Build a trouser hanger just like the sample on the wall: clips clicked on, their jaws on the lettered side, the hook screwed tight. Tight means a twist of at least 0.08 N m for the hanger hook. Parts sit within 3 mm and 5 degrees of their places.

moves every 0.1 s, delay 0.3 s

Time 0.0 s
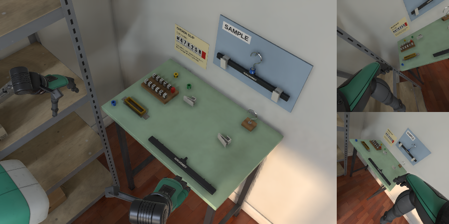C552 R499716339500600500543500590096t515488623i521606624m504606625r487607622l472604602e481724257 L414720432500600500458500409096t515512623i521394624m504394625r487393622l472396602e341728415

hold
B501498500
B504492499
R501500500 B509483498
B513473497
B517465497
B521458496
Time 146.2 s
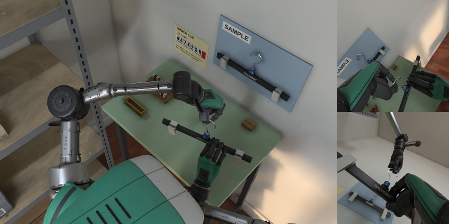C552 R541747407545497589493400500018t514522624i520555627m504555626r487554622l472549609e592749322 L535719411498600500405498469000t517462622i517445623m506456571r490460563l479460556e431688403

L501499499498563499500t499503501i500499501m500500501r500499501l500500501e551516501
L501501499498563500500i500499501m500500502r500500502l500500502e562509493
L501499499498556500500i500499500m500500503e560499486
L501500498499534500500r500501502l501500502
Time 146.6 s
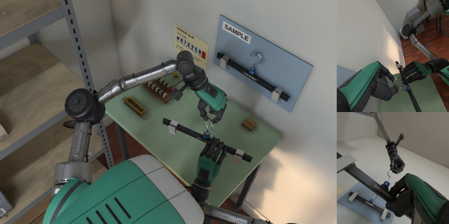C552 R541747407545497589493400500018t514521624i520555627m504555626r487554622l472549609e592748322 L535719412499600501415499553002t516466623i516441625m506456568r490459560l479460555e439699409

L500500498m500500502
L498498499500503501500r500500502
Lt499500500m500500501l500500501
L500500499m500500501
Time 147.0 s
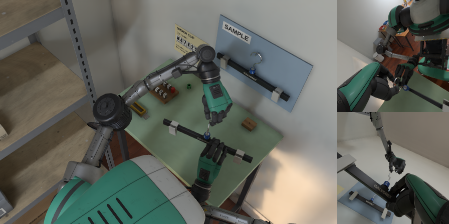C552 R542747407545497589494400500018t514521624i520555627m504554626r487554622l472549609e592749322 L536719412500600500462500592004t516467624i516440625m506456571r490459563l479460557e460701405

hold
L501500499500492500500t499501500i500499500
L500500500501470501500t499507501i499493501m500500501
L499500500501449501500t499514501i499485501m500500502r500501501l500500501e447496513
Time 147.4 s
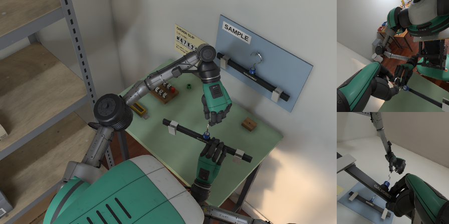C552 R542747407545497589493400500018t514521624i520555627m504554626r487554622l472549609e592748322 L536719412499600500463500593004t516467624i516440625m506457572r490459564l479460558e461701405

L498499500501439500500t499517500i499482500e439489507
L499498499501437499500r500500501e445482499
L500501499501437500500t500507499r500500501e457478492
L501497499502438499500e470468485
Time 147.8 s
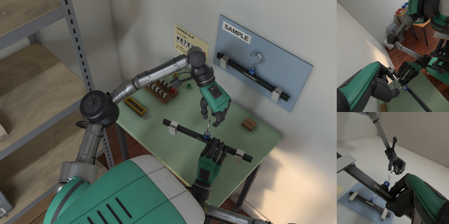C552 R542747407545497589493400500018t514521624i520555627m504554626r487554622l472549609e592748322 L536719412497600501424498565018t515477625i515430626m506457574r490460565l478461559e450701408

L500500498502439499500i500499500e484465481
L500499498502439499500e499463478
Rt501528492i499482492l500499499 L500499499502438500500e515461475
L501499501502438500500e529463471
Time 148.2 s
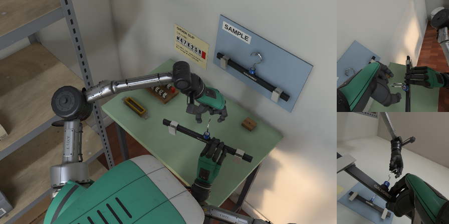C552 R542747407545497589493400500018t514521624i520555627m504554626r487554622l472549609e592749322 L536719412497600500402497482032t515486624i515420625m506457574r490460566l478460559e432691405

Ri501481492 L501499501503437500500e540467469
Ri503478491l501500500 L500500500503436501500t500496500i500503500e550477470
Rt501528492l503500500 L500498500503436501500t500491500i500509500e556491478
L500499500502437501500t500488500i500512500
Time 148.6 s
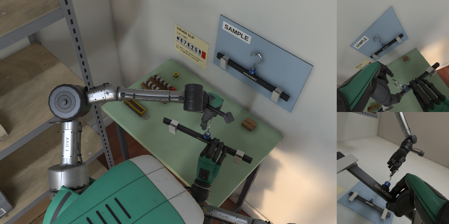C552 R541747407545497589493400500018t514521624i516555626m504554626r487553622l472548608e592748322 L536719411498600499451498413033t515486624i515420625m506457574r490460566l478460559e436676395

Rt501529492i499484493r500497499 L500499500502437501500t500489500i500512500
Rt502530492i498487495 L500500500502448501500t500490500i500510500
L500500499501491501500t500498500i500505500
Rt503530492i500484493l499500500 L499500500499536501500t500498500i500504500
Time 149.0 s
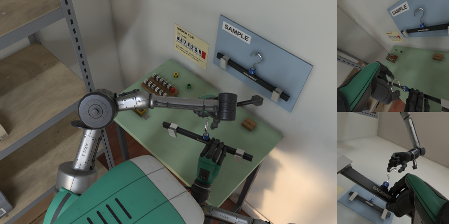C552 R542747407545497589493400500018t513520625i522552626m504554625r487553622l474550609e592748322 L536719412499600499537500407019t515477624i515429625m506457574r490460566l478460559e457671386

L497499500498558500500t500501500
L498499499498562500500t501495499i501506498m500500499r500500499l501500499
Ri495488496 L500499499499563499500t501491498i502511497m500500497r500500497l501500497
Ri495491496m500496498l503499499 L501500499499563499500t501489497i502511496e449520526
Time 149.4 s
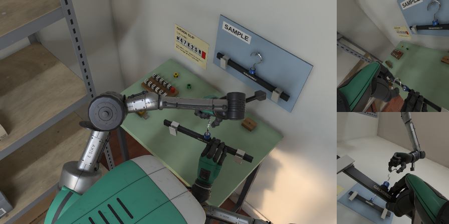C552 R542747407545497589494400500019t515521625i524554627m504554626r487553622l474549609e592748322 L536719412497600499534500406011t515472624i515436626m506457574r490460566l478460559e463673385

L500500500498563499500t500495499i500505499m500500497r500500497e456526524
Ri497487494r501496498l499500500 L499500499498562500500t500498499i500503499m500500497r500500497l500500498e466533524
Rl500501500 L499499500498562499500t500502501i500500501m500500497l500500498e479537523
L500500501498562499500m500500497r500499498l500499498e493537520
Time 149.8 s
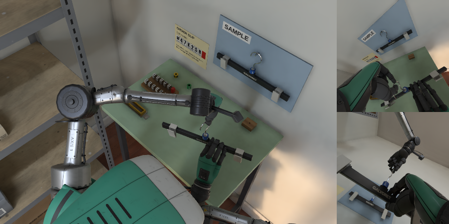C552 R542747407545497589493400500019t514520625i522553626m504554625r487554622l475550609e592749322 L536719412497600500448498415000t516463622i517445623m507457572r490460563l479460557e441678396

Ri499486494l501499499 L500501502498562499500t499506502i499492502m500500502r500500502l500500502e508535517
Rl500500499 L501501501497562500500t499506502r500501503e524530513
L501499499500482500500t498506502
R500499499 Lt497506502m500500502r500500502l500500502
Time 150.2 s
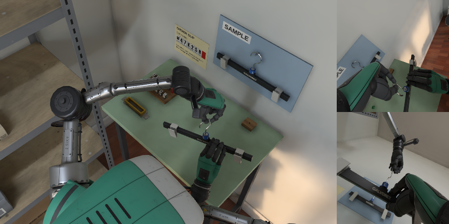C552 R541747407545497589493400500019t513520625i520552626m504554625r487554622l475551609e592748322 L536719412497600501401497487000t517464623i516445624m507456568r490460561l479460554e432691405

Rt505531491i499487494m500496498l499499500 Lm500500502
Lt497504501r500499501l500500502
Lm499500502r500499501
Lt498506499i499496500r500499501
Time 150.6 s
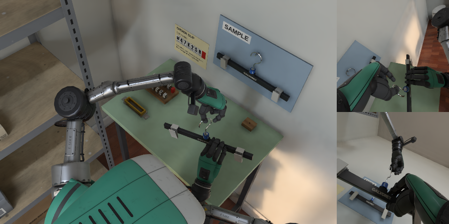C552 R542747407545497589493400501019t512520625i521553626m504554626r487555622l475553609e592749322 L536719412497600501401497485007t516469625i516438625m507456572r490461564l478460558e433693406

Rt506530491i498488495 Lt498512499i499490500l501501501
Lt498519498i499485500
Lt499522498i500485500
Ri497486494l499500500 Lt499518498i500491500
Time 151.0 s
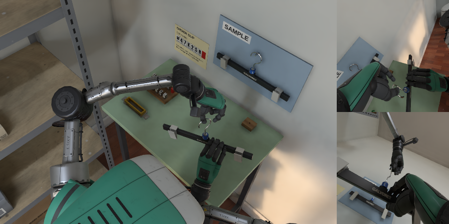C552 R542747408545498589493400501019t513520625i522553626m503555626r487556623l474553609e592749322 L536719412497600501402497482011t515472625i515436625m506456574r490460565l478460559e432692405

Lt501504500
Rt502528492i498483493l499500500 Lt501495501
Ri499481492 Lt501492501
Lt501494501
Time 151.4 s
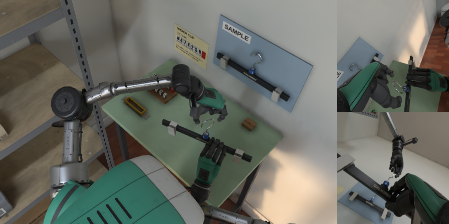C552 R541747407545497589493400500018t516522624i521555627m503555626r487554622l474552609e592749322 L536719412497600501402497482042t514495623i515420625m506456574r490460566l479461560e432692405

Ri497483493 L500497499
Rt501528492i498481492 L500493500
L500486500
Rt501528492i502478491r500498499 L500483500
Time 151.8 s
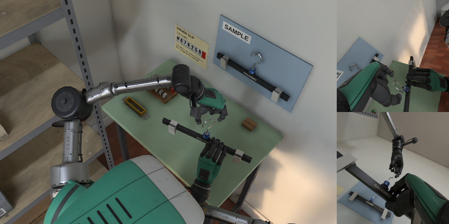C552 R541747407545497589493400500018t516522624i521556627m503555626r487553622l473552609e592749322 L536719412497600501402497482034t515488624i515420625m506456574r490460566l479461560e432692405

Rt501528492i503477490 L500484499
L500489499
Rt501528492i501480491
Ri498484493
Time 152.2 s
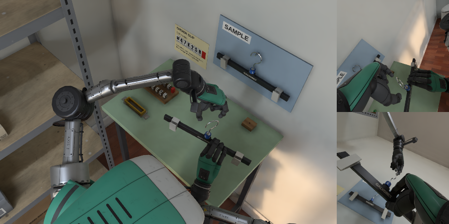C552 R541747407545497589493400500018t515522624i517556626m503554625r487552621l473552609e592749322 L536713412497600501402497482033t515487624i515420625m506456574r490460566l479461560e433691405

Ri498485494
hold
Ri500482493
Ri499483493
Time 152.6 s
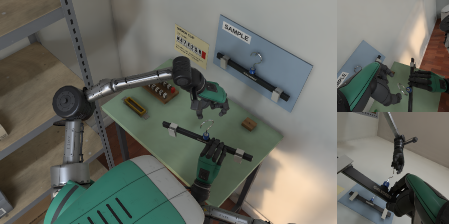C552 R541747407545497589493400500019t513521625i520554626m503555626r487554622l473552609e592749322 L536711411497600501402497482033t515487624i515420625m506456574r490460566l479461560e434690404

Ri498485494 L500499500
Rt503530491i496489495r501495498l502499500
L500499500500503500500t500497500i500504500
Rt504530491i496488495l499500500 L499500499500508499500t500496500i500505500
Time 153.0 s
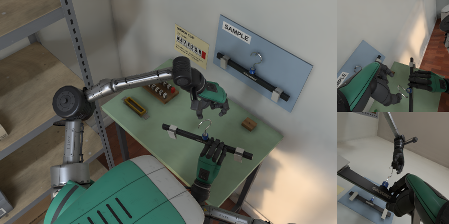C552 R541747407545497589493400500019t513520625i525553626m503555626r487555622l473553609e592749322 L536712411497600501402497482033t515487624i515420625m506456574r490460566l479461560e434690404

Ri497486494 L498500500500515499500
L498500500500523499500t500496500i500503500
Ri498483493 L498501500500529499500i500504500l500500499e508512506
L498501500500531499500t499500500i500501500e511511505
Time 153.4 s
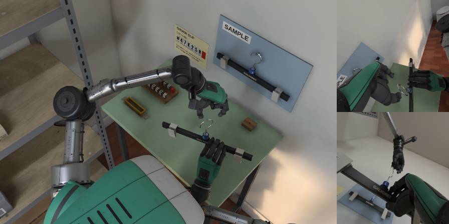C552 R542747407545497589493400500019t514522624i522555627m503555626r487555622l474552609e592749322 L536712411498600501401498490029t515484624i515424625m506456574r490460566l479461560e434691405

L498500500500531498500t500498500i500502500e514511504
Ri496485494l500499500 L498501500500531499500t500499500i500499500e518512503
L498501501500531499500e522510502
L498499500500531499500l500500501e525506500
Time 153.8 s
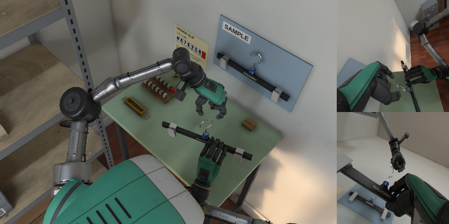C552 R542747407545497589493400500018t515521624i524554626m503555626r487555622l472552609e592748322 L535712412500600502405499530025t515482624i515426625m506457574r490460566l479461559e437696407

Rt502528492i497483493 L498500499500531499500e527505498
L498500499500531499500e528503495
Ri499482492 L498502500500529499500e526501494
Ri500480492 L498505500500524499500
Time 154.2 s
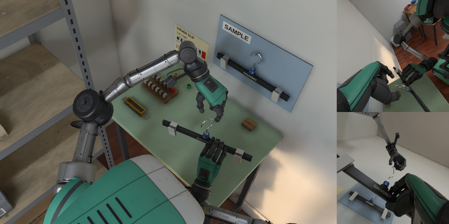C552 R542747407545497589493400500019t515522624i522555627m503555626r487555622l472551609e592748322 L534712412503600501427501568025t515481624i515425625m506457574r490460566l479461560e445700408

L499508500500517500500
Ri494488495m501495498l500499500 L499513500500509500500
Rt504531491i493493497r501494497 L500514500
Ri494491496 L500512500
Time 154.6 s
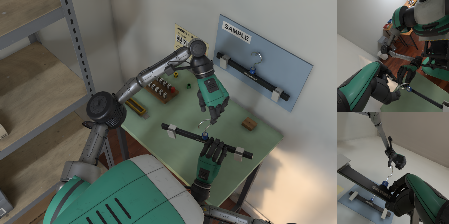C552 R542747407545497589493400500019t515520625i527552626m503555626r487555622l472552609e592748322 L534713412505600500458502591025t515481624i515425625m506457574r490459566l479461560e455701406

Rt503530492i497485494l503499499 L500508500
Rt501528492i497482493r501496498l500499500 L500504500
hold
Ri499480492l499501500
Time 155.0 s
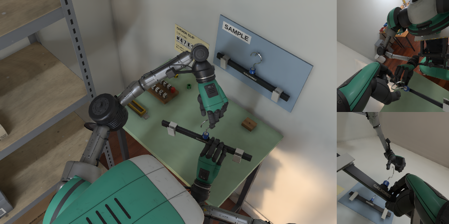C552 R541747407545497589493400500018t516522624i522556627m504555626r487554622l473550609e592748322 L534719412505600499462502592025t515481624i515425625m506457574r490459566l479461560e456704407

Rt501527492i502478491r500498499l499500500
hold
hold
Lt500505500i500496500
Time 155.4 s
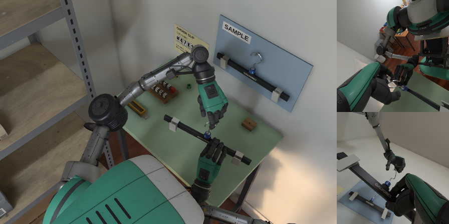C552 R542747407545497589493400500018t515522624i517556627m504555626r488553621l473550609e592748322 L534719412505600499462502592025t515481624i515425625m506457574r490459566l479461560e456704407

Lt500506500i500494500
hold
hold
hold
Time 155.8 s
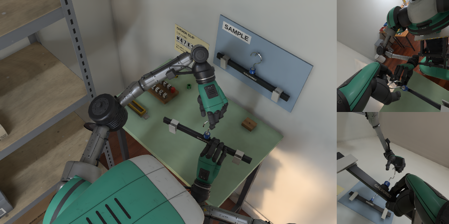C552 R542747407545497589493400500018t515522624i519556627m504555626r487554621l472550609e592748322 L534719412505600499462502592028t515483624i515423625m506457574r490459566l479461560e456704407

Rt500528492i500479491r500498499l501500500
hold
Ri499480492l503499500
Ri496487494 L500499499
L500497499
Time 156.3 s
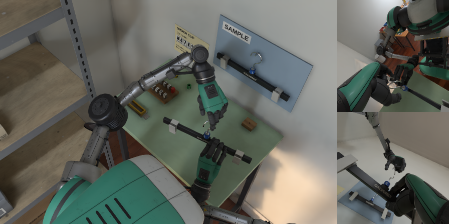C552 R542747407545497589493400500018t515522624i521555627m504555626r487554621l472550609e592748322 L534719412505600499462502592033t515486624i515420625m506457574r490459566l479461560e456704407

Ri498485494l500499499 L500492499
L499486500
L499483500
Rt503530491 L499484499
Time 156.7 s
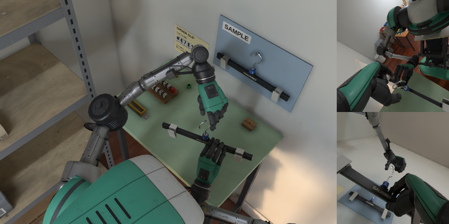C552 R541747407545497589493400500019t514521625i522554626m504555626r487555621l474551609e592748322 L534719412505600499462502592033t515486624i515420625m506457574r490459566l479461560e456704407

L500489499
Rl499499500
L500498500
hold
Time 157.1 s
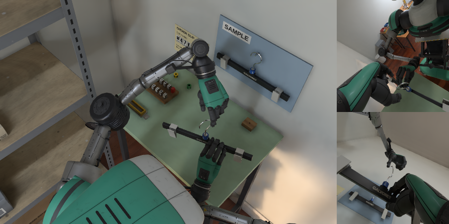C552 R542747407545497589493400500019t514520625i523553626m504555626r487555621l474551609e592748322 L534713412505600499462502592033t515486624i515420625m506456574r490459566l479461560e458701406

hold
hold
L498503500500500499500t500494500i500504500
L496506501500499498500i500505500
Rt503530491i496484493l498499500 L496509501500499498500t500495500
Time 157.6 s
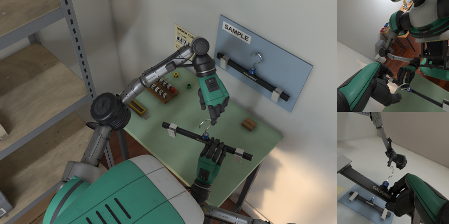C552 R541747407545497589493400500019t514521625i523554627m504555626r487555621l473551609e592748322 L534712412505600499462502592033t515486624i515420625m506456574r490459566l479461560e459701405

L497511500e490505505
L499513500t500493499i500506499m501500498r500500499l500499498e492504503
Ri500481492r501498499l499499500 L501513500t500499500i500502500m501500500r499500500l500500499
Ri501480491m500494497l503498499 L501507499t500495499i500506499m500500499r500500499l500500499
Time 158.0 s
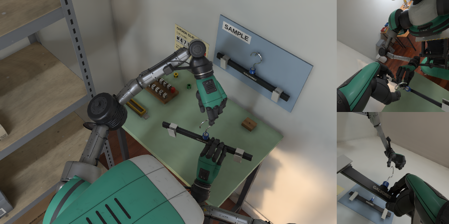C552 R541747407545497589493400500019t514521625i520554627m504555626r487555621l472551609e592748322 L533714412507600500461503592026t515481624i515424625m506457574r490459566l479461560e456703407

L500510499t500503500i500498500m500500501r500500501l500500501
Ri497482492 L500504500t500503500
Ri496484493m501495498l501499499 Lm500500501
hold
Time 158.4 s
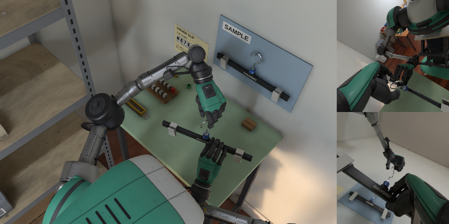C552 R541747407545497589493400500018t515521625i523554626m503555626r487555621l472550609e592748322 L533719412507600500461503592019t515477624i515429625m506457573r490460565l479461559e454704408

Ri501481492r500499500l499501500
hold
Rl498501500
Ri503480492l499500500 L500500500
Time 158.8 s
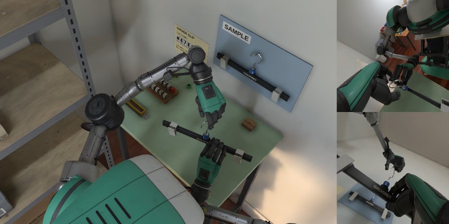C552 R542747407545497589493400500019t514521624i521554626m504555626r487554621l474550609e592748322 L533720412507600499461503592024t515480624i515426625m506457574r490459566l478461560e453705408

Ri503479491
Lt500504500i499496500
Ri501481492 Lt500506500i499494500
Ri498483493l502499500
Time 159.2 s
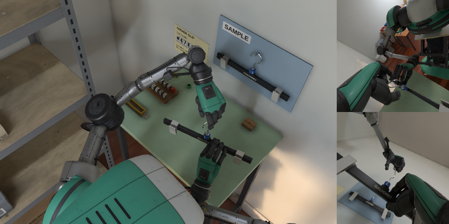C552 R542747407545497589493400500018t513521624i517555626m504555626r487554621l472550609e592748322 L533720412507600500461503592024t515480624i515426625m506457574r490459566l478461560e453705408

hold
Ri503479491l500500501
hold
hold
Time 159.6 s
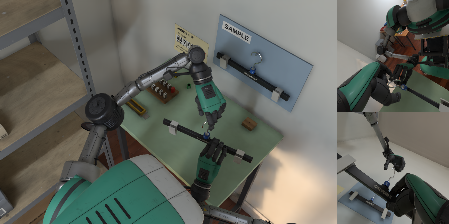C552 R541747407545497589493400500018t513521624i516555626m504555626r487554621l473550609e592748322 L533720412507600500461503592032t515486624i515420625m506457574r490459566l478461560e453705408

Ri501480491l500498499
hold
Ri499482492l501498499 L500498500
Ri496487495 L500494500
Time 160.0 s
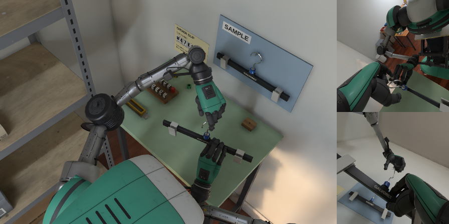C552 R542747407545497589493400500018t513521624i518555626m504555626r487554622l473550610e592748322 L533720412507600500461503592033t515486624i515420625m506457574r490459566l478461560e453705408

Ri494491496r500497499l499500500 L499488499
L498483499
Rt504530491i496486494m500494497 L498484499
Rt504528492i497482493 L499487499
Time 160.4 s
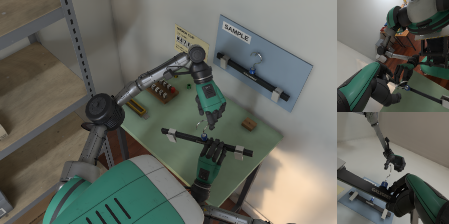C552 R541747407545497589493400500019t514520624i526552626m504555626r487556622l474548609e592748322 L533719412507600500461503592033t515486624i515420625m506457574r490459566l478461560e454705408

L500493500
hold
Rt502528492i501478491l501500500 L500500500
hold
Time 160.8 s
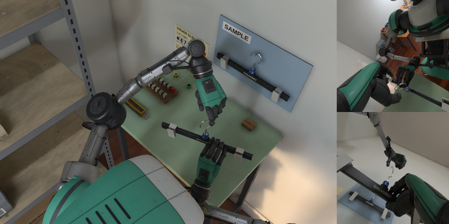C552 R541747407545497589493400500018t515522624i520556627m503556626r487556622l473549609e592748322 L532713412507600500461503592033t515486624i515420625m506457574r490459566l478461560e455702407

hold
Ri500480491 L504499500500500503500t500495500i500505500
L509498500500500506500
L511501499501500507500
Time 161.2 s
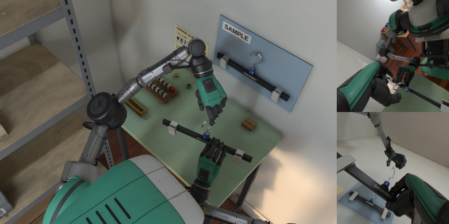C552 R541747407545497589493400500018t515522624i520555627m503555626r487554622l473550609e592748322 L532713412507600500461503592033t515486624i515420625m506457574r490459566l478461560e456702407

Ri503478491l499500500 L509506498501500506500i501502500
L505511499t500494500i501506500m500500498r500500498l501500498
L501514500t500500501i500500501m500500501r500501500l501500500
Ri499482492r500499500l501499499 L499512500500500500500t500495500i500505500m500500499r500500499l500500499
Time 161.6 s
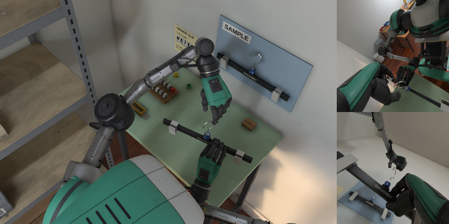C552 R542747407545497589493400500018t514522624i516555626m503555626r487554622l474549609e592748322 L535713412499600500461500592026t515482624i515424625m506457574r490459566l478461560e462700404

Rt502530491i498484493m501495498l502498499 L499509500t500502500i500498500m500500501r500500501l500500501
Ri496487494
Rt504531491i494493497r501495498l499500500
Ri495489495
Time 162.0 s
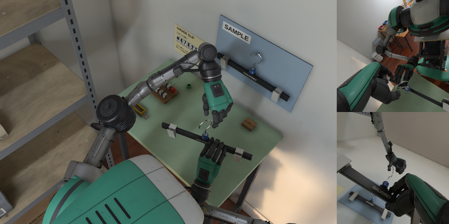C552 R541747407545497589493400500018t515520625i526552626m503554626r487555622l473550609e592748322 L536718412497600500461499592021t515478625i515428625m506457573r490460565l479461559e463702404

Ri497485494m500493497
Ri497483493
hold
hold
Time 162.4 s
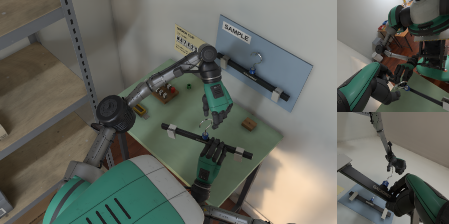C552 R542747407545497589493400500019t515522624i522555627m504556626r487556622l473549608e592748322 L536719412497600500461499592024t515481624i515425625m506457574r490460566l479461560e462703405

Rt502528492i499481492m501494497r501497499 Lt500506500i499494500
hold
Rt501528492i501480491 Li500495500
Ri503478491r500499500
